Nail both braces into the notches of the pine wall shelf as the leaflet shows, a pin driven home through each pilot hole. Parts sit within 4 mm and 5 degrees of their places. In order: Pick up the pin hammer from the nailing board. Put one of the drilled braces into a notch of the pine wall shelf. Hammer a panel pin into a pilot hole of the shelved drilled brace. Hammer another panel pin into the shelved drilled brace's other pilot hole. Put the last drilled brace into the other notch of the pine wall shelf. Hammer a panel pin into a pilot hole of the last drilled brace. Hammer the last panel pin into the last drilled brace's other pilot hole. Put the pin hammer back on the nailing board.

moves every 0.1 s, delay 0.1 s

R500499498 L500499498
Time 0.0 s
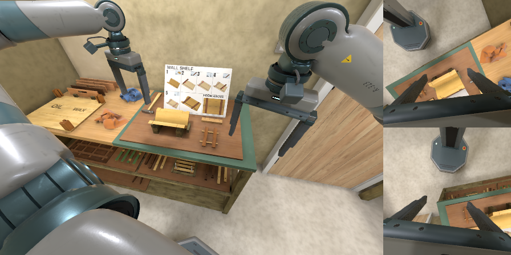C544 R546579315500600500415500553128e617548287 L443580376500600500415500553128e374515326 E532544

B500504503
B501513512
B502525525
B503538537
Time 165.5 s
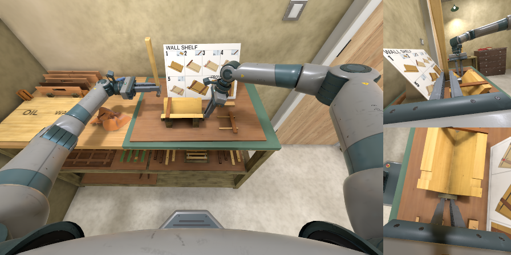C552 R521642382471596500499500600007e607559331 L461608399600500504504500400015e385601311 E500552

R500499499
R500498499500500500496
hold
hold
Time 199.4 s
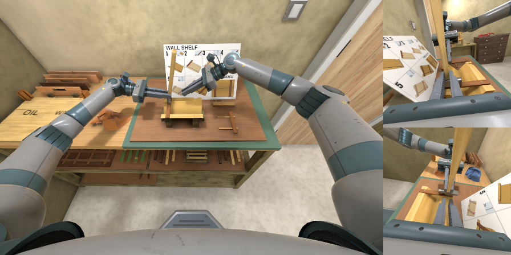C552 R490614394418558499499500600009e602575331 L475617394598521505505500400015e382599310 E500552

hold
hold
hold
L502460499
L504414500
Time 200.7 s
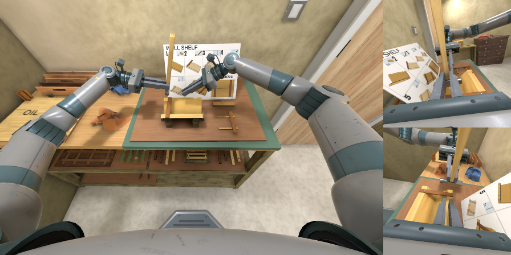C552 R490614394418558499499500600009e602575331 L474611395598521504505500400015e381596311 E500552

L511396495e478448512
L515339499e481423524
L512365498e492435523
L504470497e502488507
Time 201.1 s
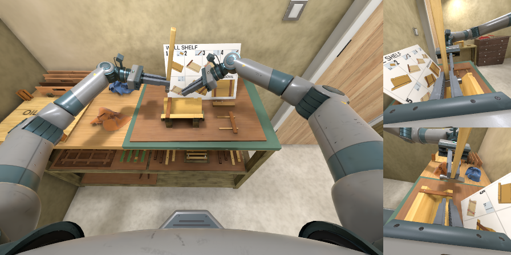C552 R490614393418558499499500600009e602575330 L476591395597522505506499400015e378587313 E500552

L496583497e511544489
L488660498e522579479
L488658496e528574481
L497556495e510526493
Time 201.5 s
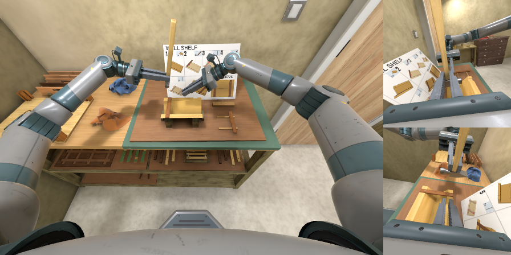C552 R490614394418558499499500600009e602575331 L475600395598522505505500400015e379591312 E500552

L509436495e489472507
L514371496e478434520
L515335500e486421527
L507416497e496462514
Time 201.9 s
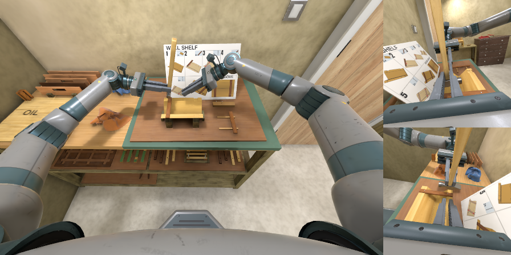C552 R490614393418558499499500600009e602575331 L476600394598522505506499400015e379591311 E500552

L497526497e505516496
L488624498e514563482
L484663501e528578481
L488629499e528557488
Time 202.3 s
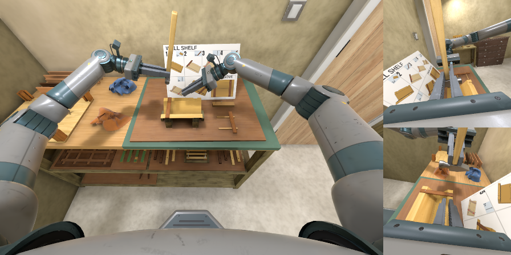C552 R490614394418557499499500600009e602575331 L476593395597522505505500400015e377588313 E500552

L499525498e507511499
L507430496e484463509
L512372496e475434518
L512339498e483424524
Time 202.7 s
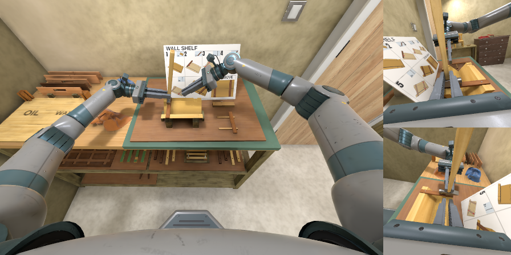C552 R490614394418558499499500600009e602575331 L474614395598520505505499400015e381599310 E500552

L507421494e494465512
L500531495e506518496
L491630498e517564483
L484667500e530578481
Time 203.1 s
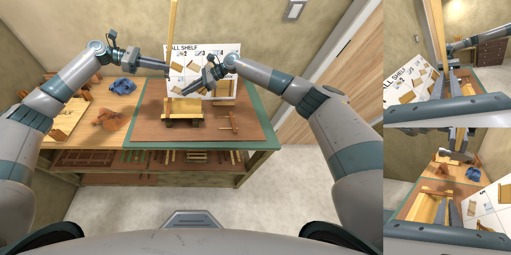C552 R489614394418557499499500600009e602575331 L477582394597523505505500400015e376583315 E500552

L490596499e519543490
L501478498e497490503
L509392498e479443516
L513337502e482422526
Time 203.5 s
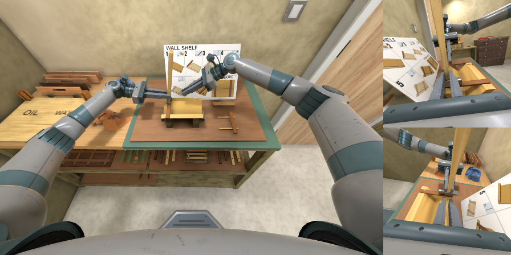C552 R490614394418558499499500600009e602575331 L474617394598519505505499400015e382600309 E500552

L509376501e493440522
L500483501e505495506
L490592502e513545490
L482655502
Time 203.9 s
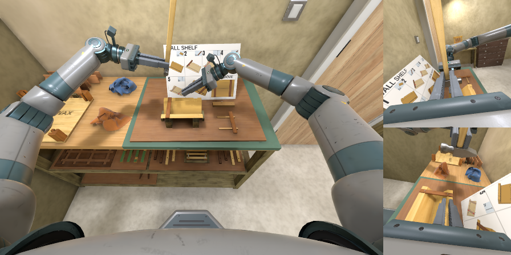C552 R489614394418557499499500600009e602575331 L477577395597523505505500400015e376580316 E500552

L482654499
L492564494
L506458492
L511433490
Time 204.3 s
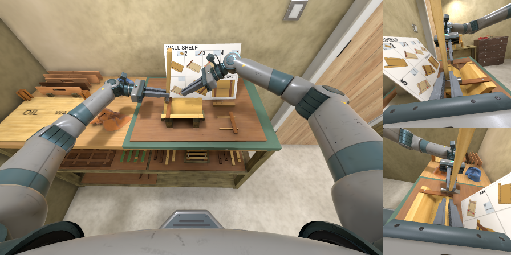C552 R490614394418558499499500600009e602575331 L472617397599515505505500400015e385601311 E500552

L509456496
L503511496e505504501
L500542498e512519498
L499536499
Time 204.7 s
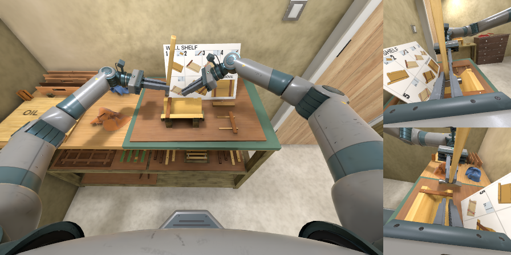C552 R490614394418558499499500600009e602575331 L474607394597523505505500400015e379595311 E500552

L500521499
L501511498
L502504498
hold
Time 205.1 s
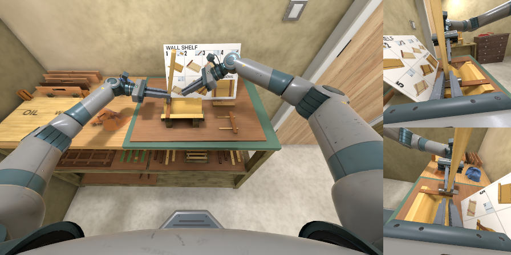C552 R490614393418558499499500600009e602575331 L474617394598521505505500400015e382599309 E500552

hold
hold
L504458498
L508413498
L512363500
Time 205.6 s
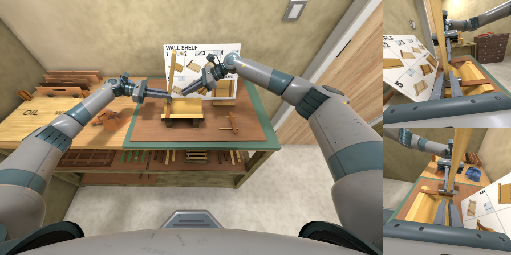C552 R490614394418558499499500600009e602575331 L474616394598522505505499400015e381599309 E500552

L513361499e493435524
L506444498e500474512
L497550498e507525494
L487640499e517568481
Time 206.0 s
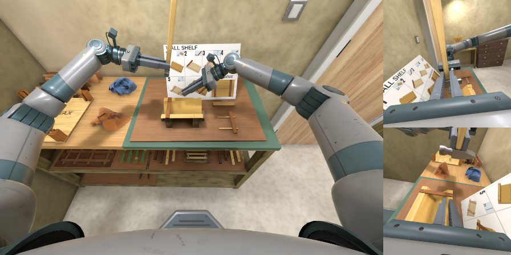C552 R490614394418557499499500600009e602575331 L478575394597523505505500400015e377579316 E500552

L482668501e530578481
L490594499e519542491
L503479498e498491504
L513395497e480446516
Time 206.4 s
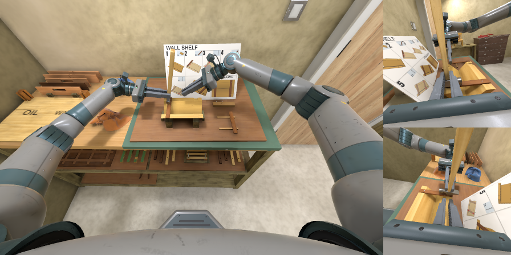C552 R490614394418558499499500600009e603575331 L474618395599515505505500400015e384601309 E500552

L517339499e482424525
L511375497e491441520
L501480496e500493503
L491589496e509546486
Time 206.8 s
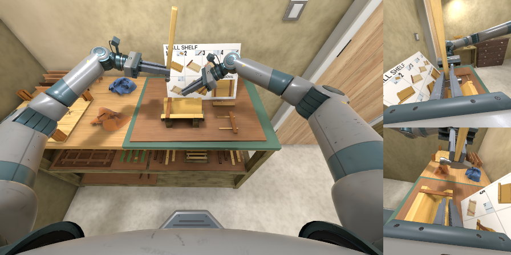C552 R490614393418558499499500600009e602575331 L477579395597523505505500400015e377581315 E500552

L484658497e521577478
L485653496e528571481
L495555494e510526492
L506442495e489475506
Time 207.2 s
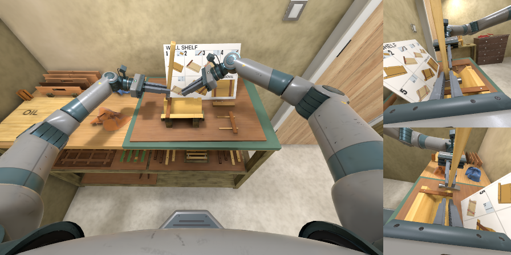C552 R490614394418558499499500600009e603575330 L474617394598521504505499400015e382599309 E500552

L506441494e482466507
L501475499e496487506
L497531498e509514499
L496544499e514523498
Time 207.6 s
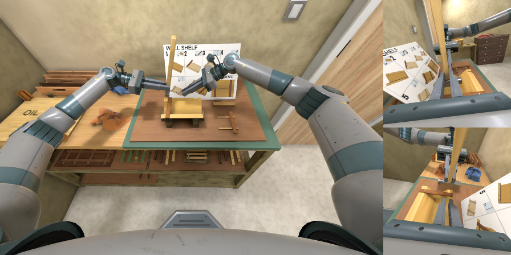C552 R490614394418558499499500600009e602575331 L474605393597523505505500400015e378593310 E500552

L498529500e511514500
L500515499e508507501
L501506499e506503503
L501503499e504501503
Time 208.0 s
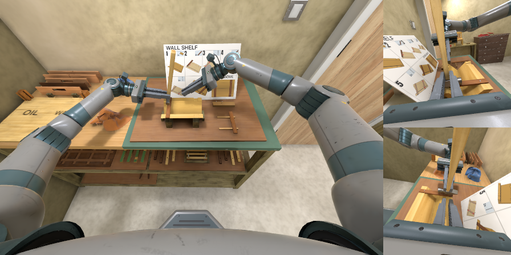C552 R490614393418558499499500600009e602575331 L474617393598521505505500400015e381600309 E500552

Le504501503
hold
hold
hold
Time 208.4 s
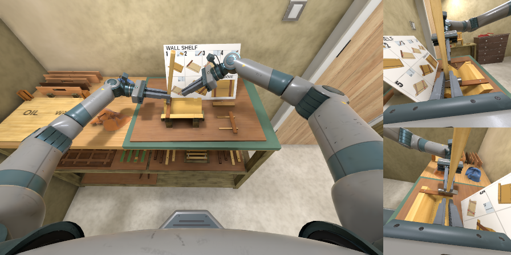C552 R490614394418558499499500600009e602575331 L474618394598520505505500400015e381600309 E500552

R507500498498504498500 L501494499
R514501496495509495503 L500485499500500500500
R525502493491516491500 L495473494500500498500
R533502489489522488500 L488464487501500494500
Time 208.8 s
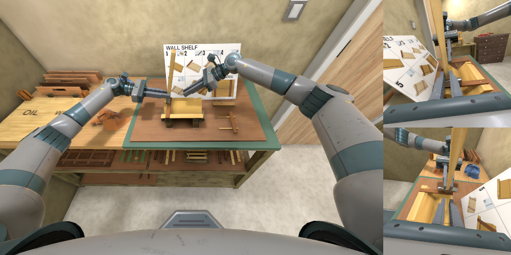C552 R492615393420560502505503600012e604574330 L474616393598521505505499400015e381599309 E500552

R539503486487526486500 L478465476501500489500
R541504485486528485505 L470471468501500485500
R542504485485529485500 L471478470501500485500
R542504485485529485500 L477484476501501488500
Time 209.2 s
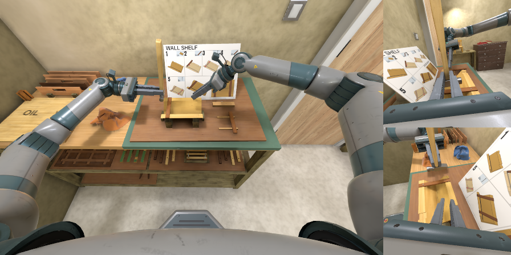C552 R505616389433573514536514592017e615562327 L466605386599509505506500400015e374599303 E500552

R543504485485529485500 L487489486500501493500
R544505484485528484504 L495494493
R544505483485528484500
R544504483485528484500 L501498498500500499500
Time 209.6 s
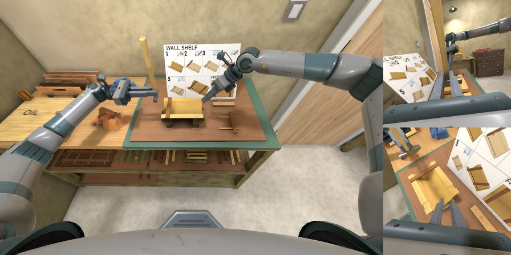C552 R519618384454586519567520572021e621550324 L461602382600501505505500400015e370602296 E500552

R544503482485529484500
R543502481485529484505
R543502480485529484500
R542502480485528485500e492482503
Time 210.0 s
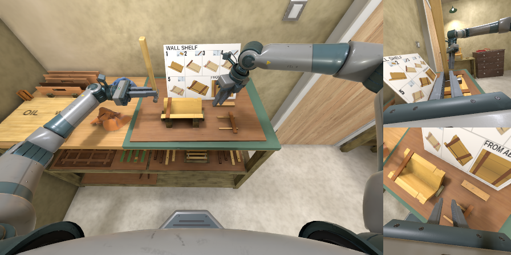C552 R534619379476596516590515542026e622542323 L461602382600500505505500400015e370603296 E500552

R541505481486526486500
R538508483487523487500
R534522486490518490500
R531534489493513492505
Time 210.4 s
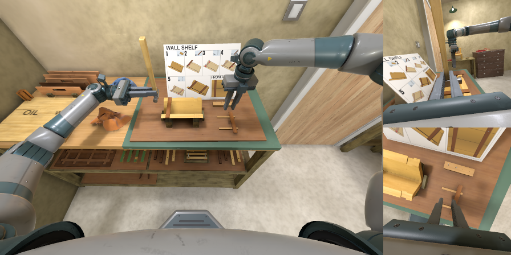C552 R548621373495600504599504511026e621536323 L461602382600500505505500400015e370603296 E500552

R525539493
R518533496498503498500
R510521498
hold
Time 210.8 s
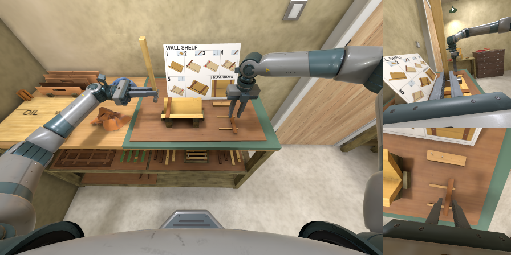C552 R555633371500600499600500502031e622541323 L461602381600500505505500400015e370603296 E500552

hold
L500499499
R500499499500500500503
hold
hold
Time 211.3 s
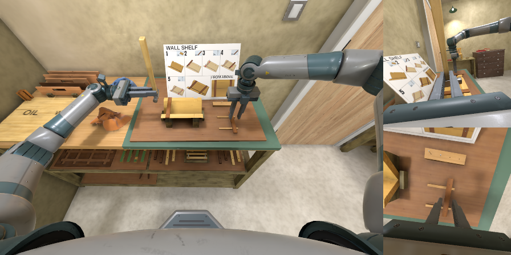C552 R556635371500600499600500502031e622543323 L461602382600500505505500400015e370603296 E500552

R501499499501500500497
hold
hold
R500499499
